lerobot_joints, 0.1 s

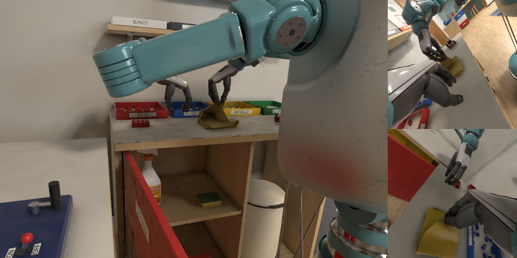R joints 97 -1 -86 74 82 -58 -1, 517 147 861, 0 -5 -100, 25 97 -5, 0, tips 16 37 125, 22 51 126, 6 49 126. L joints 41 67 -24 101 108 -73 -57, 477 315 842, 3 -14 -99, -27 95 -14, 36, tips 15 -22 125, 21 -72 126, 4 -72 126. Torso joints 191. Camera -318 554 1013, 90 -34 -27, -34 -94 5
{"right_j1.pos": 96.8, "right_j2.pos": -0.8, "right_j3.pos": -85.7, "right_j4.pos": 74.1, "right_j5.pos": 82.1, "right_j6.pos": -58.3, "right_j7.pos": -1.3, "right_grip.pos": 0, "right_thumb_x.pos": 15.8, "right_thumb_y.pos": 37.5, "right_thumb_z.pos": 125.4, "right_index_x.pos": 21.9, "right_index_y.pos": 50.9, "right_index_z.pos": 125.8, "right_middle_x.pos": 5.7, "right_middle_y.pos": 49.1, "right_middle_z.pos": 126.1, "left_j1.pos": 41.4, "left_j2.pos": 67.0, "left_j3.pos": -24.3, "left_j4.pos": 101.2, "left_j5.pos": 108.2, "left_j6.pos": -72.6, "left_j7.pos": -57.0, "left_grip.pos": 37, "left_thumb_x.pos": 15.2, "left_thumb_y.pos": -21.7, "left_thumb_z.pos": 124.7, "left_index_x.pos": 21.1, "left_index_y.pos": -72.2, "left_index_z.pos": 125.5, "left_middle_x.pos": 4.2, "left_middle_y.pos": -72.3, "left_middle_z.pos": 125.8, "t1.pos": 191.3}

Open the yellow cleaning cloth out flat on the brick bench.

{"right_j1.pos": 99.6, "right_j2.pos": 6.7, "right_j3.pos": -85.8, "right_j4.pos": 84.1, "right_j5.pos": 79.1, "right_j6.pos": -58.2, "right_j7.pos": 11.0, "right_grip.pos": 0, "right_thumb_x.pos": 19.8, "right_thumb_y.pos": 73.5, "right_thumb_z.pos": 107.7, "right_index_x.pos": 18.1, "right_index_y.pos": 26.6, "right_index_z.pos": 113.0, "right_middle_x.pos": 4.8, "right_middle_y.pos": 37.2, "right_middle_z.pos": 119.1, "left_j1.pos": 46.7, "left_j2.pos": 59.9, "left_j3.pos": -29.2, "left_j4.pos": 102.8, "left_j5.pos": 102.8, "left_j6.pos": -74.5, "left_j7.pos": -53.6, "left_grip.pos": 37, "left_thumb_x.pos": 15.4, "left_thumb_y.pos": -21.7, "left_thumb_z.pos": 124.8, "left_index_x.pos": 21.0, "left_index_y.pos": -72.3, "left_index_z.pos": 125.8, "left_middle_x.pos": 4.2, "left_middle_y.pos": -71.9, "left_middle_z.pos": 126.0, "t1.pos": 191.2}
